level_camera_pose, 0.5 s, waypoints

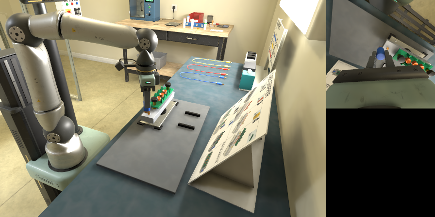R -52 384 642, 0 100 -1, -18 0 98, 23. Camera 529, 1 54 84, 100 -2 0
R487596410500600499482500598023

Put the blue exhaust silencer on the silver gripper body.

R489600418500600500467500594011
